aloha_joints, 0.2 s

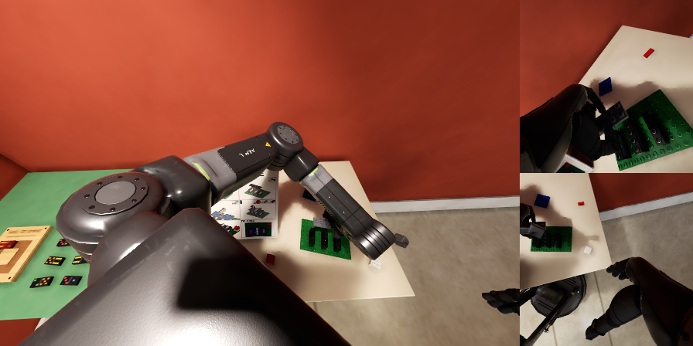R joints 66 79 -66 111 -81 82 -144, 333 -330 297, -57 29 -77, 81 8 -58, 96, tips 15 -12 123, 21 106 124, 4 106 125, -13 107 122, -28 104 102. L joints 73 2 -110 93 47 -101 128, 393 -2 121, -7 12 -99, -85 -53 -1, 16, tips 18 -25 107, 17 -68 108, 7 -46 62, -10 -43 56, -22 -42 51. Torso joints 397. Base. Head 40 52. Camera 49 45 722, 47 40 -79, 64 -77 0
[1.282, 0.042, -1.915, 1.622, 0.823, -1.761, 2.233, 0.17, 0.018, -0.025, 0.107, 0.017, -0.068, 0.108, 0.007, -0.046, 0.062, -0.010, -0.043, 0.056, -0.022, -0.042, 0.051, 1.153, 1.387, -1.147, 1.932, -1.410, 1.434, -2.510, 1.00, 0.015, -0.012, 0.123, 0.021, 0.106, 0.124, 0.004, 0.106, 0.125, -0.013, 0.107, 0.122, -0.028, 0.104, 0.102, 0.397, 0.000, 0.000, 0.000, 0.697, 0.908]

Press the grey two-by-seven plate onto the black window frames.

[1.244, -0.014, -1.943, 1.594, 0.781, -1.741, 2.225, 0.01, 0.018, -0.029, 0.104, 0.018, -0.062, 0.106, 0.007, -0.046, 0.062, -0.010, -0.042, 0.056, -0.022, -0.042, 0.051, 1.153, 1.386, -1.147, 1.932, -1.410, 1.435, -2.509, 1.00, 0.015, -0.012, 0.123, 0.021, 0.106, 0.124, 0.004, 0.106, 0.125, -0.013, 0.107, 0.122, -0.028, 0.104, 0.102, 0.397, 0.000, 0.000, 0.000, 0.696, 0.908]
